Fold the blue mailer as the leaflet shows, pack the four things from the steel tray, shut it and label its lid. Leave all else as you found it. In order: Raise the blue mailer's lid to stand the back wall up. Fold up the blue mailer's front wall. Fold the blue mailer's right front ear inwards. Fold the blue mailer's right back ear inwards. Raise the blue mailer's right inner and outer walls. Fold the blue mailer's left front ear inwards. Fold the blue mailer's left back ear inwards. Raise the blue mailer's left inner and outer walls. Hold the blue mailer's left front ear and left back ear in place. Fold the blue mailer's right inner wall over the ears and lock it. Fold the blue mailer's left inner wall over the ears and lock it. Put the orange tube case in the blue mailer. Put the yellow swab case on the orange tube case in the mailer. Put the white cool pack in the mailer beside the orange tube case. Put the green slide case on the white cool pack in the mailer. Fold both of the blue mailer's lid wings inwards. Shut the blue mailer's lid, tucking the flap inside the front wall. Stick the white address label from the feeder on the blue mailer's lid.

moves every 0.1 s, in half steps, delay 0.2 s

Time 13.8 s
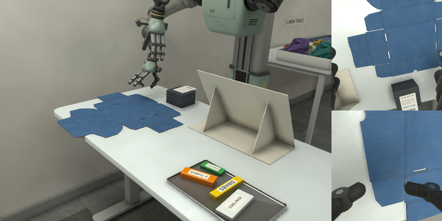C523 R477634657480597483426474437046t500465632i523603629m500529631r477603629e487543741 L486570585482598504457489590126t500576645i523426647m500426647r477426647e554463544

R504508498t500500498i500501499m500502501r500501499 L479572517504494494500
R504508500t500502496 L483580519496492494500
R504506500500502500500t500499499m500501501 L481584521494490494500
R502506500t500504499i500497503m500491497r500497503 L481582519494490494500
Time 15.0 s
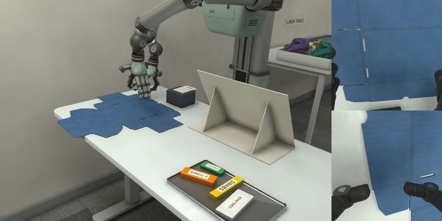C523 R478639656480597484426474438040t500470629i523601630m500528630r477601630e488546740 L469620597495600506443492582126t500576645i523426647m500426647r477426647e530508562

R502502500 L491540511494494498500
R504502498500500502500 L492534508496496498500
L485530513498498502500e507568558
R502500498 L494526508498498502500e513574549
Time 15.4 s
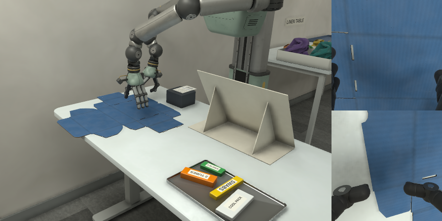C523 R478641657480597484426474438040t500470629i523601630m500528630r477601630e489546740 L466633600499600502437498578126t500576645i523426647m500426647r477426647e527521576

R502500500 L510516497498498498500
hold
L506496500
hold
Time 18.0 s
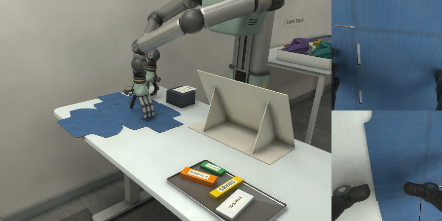C523 R478647656486598489425482437040t500470629i523601630m500528630r477601630e488550735 L473644598500600500436500577126t500576645i523426647m500426647r477426647e531534571

L504504500
L504508500
L504508500
L502508500
L502508500
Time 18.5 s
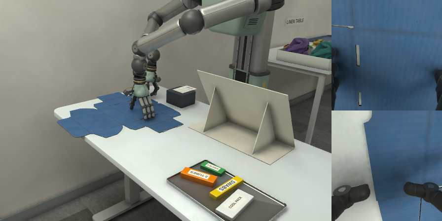C523 R478647656486598489425482437040t500470629i523601630m500528630r477601630e488550735 L473646598500600500436500577126t500576645i523426647m500426647r477426647e531535572

L504508500
L504508498
L504508498500500500500
hold
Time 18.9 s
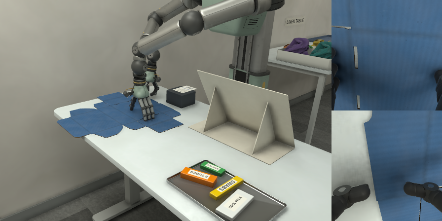C523 R478647657486598489425482437040t500470629i523601630m500528630r477601630e488550735 L473647598500600500436500577126t500576645i523425646m500426646r477426646e531536573

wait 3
Li500501501m500501501r500501501
R502500498
Lt500499501
R502500500 Li500502500m500502500r500502500
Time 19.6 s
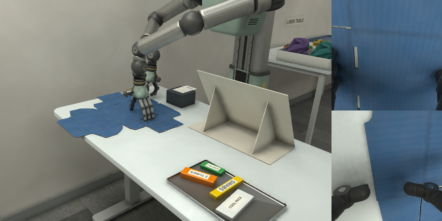C523 R478647657486598489425482437040t500470629i523601630m500528630r477601630e488550735 L473647598500600500436500577126t500576645i523425647m500425647r477425647e531536574

R502500500
R500502498
Lt500498500
hold
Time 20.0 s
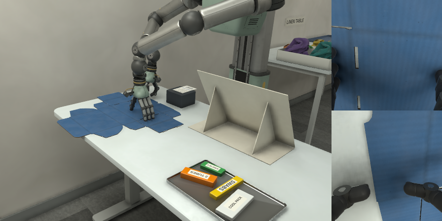C523 R478647656486598489425482437040t500470629i523601630m500528630r477601630e488550735 L473647598500600500436500576126t500577645i523426646m500426646r477426646e531536574

R502500500 Li500501501m500501501r500501501
Lt500498501
R502500500 Lt500497501
R502500498
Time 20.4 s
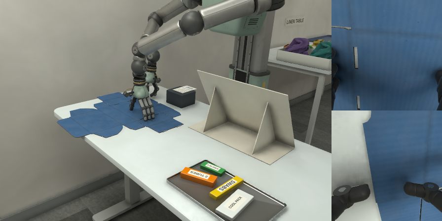C523 R478648656486598489425482437040t500470629i523601630m500528630r477601630e488551735 L473647598500600500436500577126t500576644i523425646m500425646r477425646e531536574

R502502498 Li500502501m500502501r500502501
hold
Lt500497502
hold
R500500498
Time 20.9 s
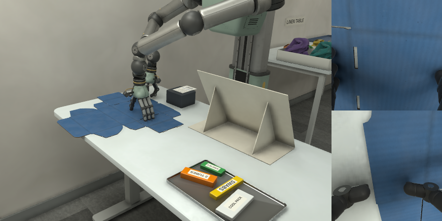C523 R478649656486598489425482437040t500470629i523601630m500528630r477601630e488551735 L473647598501600500436501577126t500576644i523425647m500425647r477425647e531536575

Li500502501m500502501r500502501
hold
R502498500
hold
R500500498
R498500496 Li500503501
R496500494
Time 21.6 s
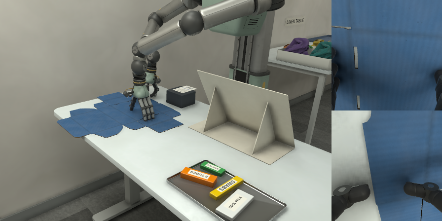C523 R478649656486598489425482437040t500470629i523601630m500528630r477601630e488551735 L473647598500600500436500577126t500576645i523426647m500426647r477426647e531536574

R496500494 Lm500503500r500503500
R498502496
R498502496 Li500502500
R498500496 Lt500496501m500502501r500502501
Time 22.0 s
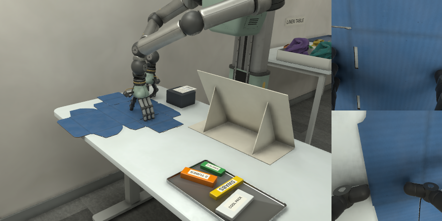C523 R477649655486598489425482437040t500470629i523601630m500528630r477601630e488552734 L473647598500600500436500576126t500576645i523426647m500426647r477426647e531536574

hold
R500500500
hold
Lt500496502
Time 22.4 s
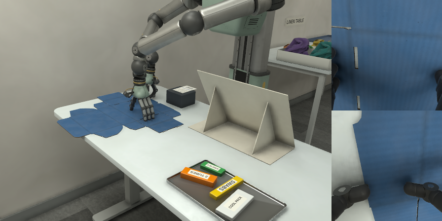C523 R476649655486598489425482437040t500470629i523601630m500528630r477601630e487552733 L473647598500600500436500577126t500576645i523426646m500426646r477426646e531536574

Li500503502
R504498500
R508498504 Lm500503502r500503502
R510498505
R510498505
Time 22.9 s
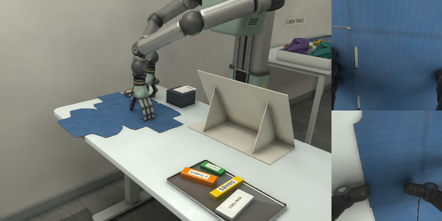C523 R476650655486598489425482437040t500470629i523601630m500528630r477601630e488552733 L473647598500600500436500577126t500576645i523426647m500426646r477426646e531536574

R508498504
Lt500496502
hold
hold
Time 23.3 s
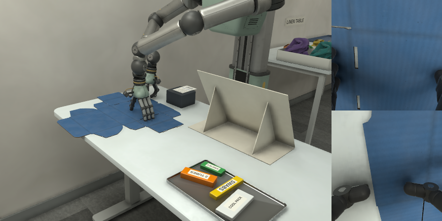C523 R478650656486598489425482437040t500470629i523601630m500528630r477601630e488552735 L473647598500600500436501577126t500576645i523426647m500426647r477426647e531536574

hold
hold
R500500498 Lm500502500r500502500
hold
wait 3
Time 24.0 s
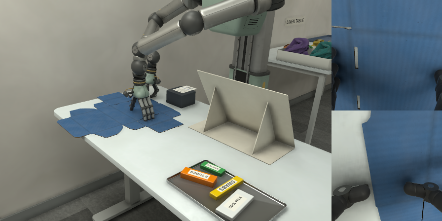C523 R478650656486598489425482437040t500470629i523601630m500528630r477601630e488552735 L473647598500600500436500577126t500576645i523426647m500426647r477426647e531536574

R502500500
R502502500
R502504500 Lt500495501i500502500
hold
hold
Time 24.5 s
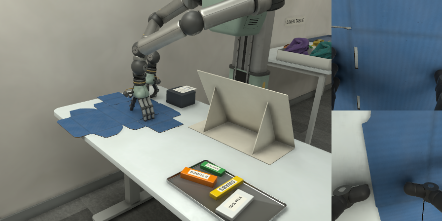C523 R478650656486598489425482437040t500470629i523601630m500528630r477601630e488552735 L473647598500600500436500577126t500576645i523426647m500426646r477426646e531536574

R500500498
Li500503501
R502498500
Lt500495502
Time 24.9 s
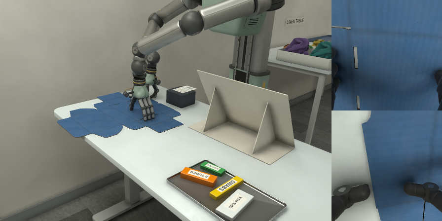C523 R478651656486598489425482437040t500471629i523601630m500528630r477601630e488552734 L473647598500600500436500577126t500576644i523426646m500426646r477426646e531536574

Li500503502m500503502r500503502
Lt500495503
hold
hold
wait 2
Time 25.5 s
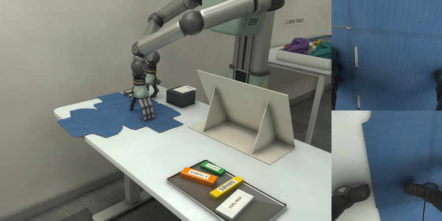C523 R478650656486598489425482437040t500471629i523601630m500528630r477601630e488552735 L473647598500600500436501577126t500576645i523426647m500426647r477426647e531536575

R500500498
R500502498
hold
Lm500503501r500503501
Lm500503500r500503500
Rt500499501
R500500498 Lm500502500r500502500
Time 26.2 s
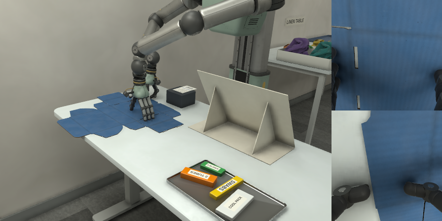C523 R478651656487598489425483437040t500471628i523601630m500528630r477601630e488552734 L473647598500600500436500577126t500575645i523426647m500426647r477426647e531536574

R498500496
R496500494
Rt500500501 Lt500496501
R498500496 Li500502500m500502501r500502501
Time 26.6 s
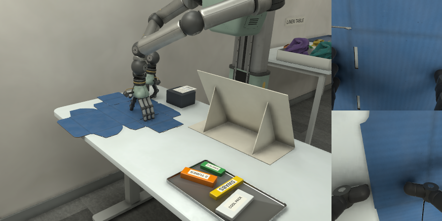C523 R477651656487598489425483437040t500470628i523601630m500528630r477601630e488552734 L473647598500600500436500577126t500576645i523426647m500426646r477426646e531536574

R496500496
R496500496t500500501
R496500496
hold
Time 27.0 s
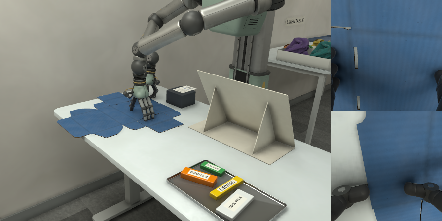C523 R477650655487599489425483437041t500470629i523601630m500528630r477601630e488552733 L473647598500600500436500577126t500576645i523426646m500426646r477426646e531536574

Rt500501501 Lr500502502
Lt500496502m500502502
Li500503502
Lr500503501
R498502496t500502500
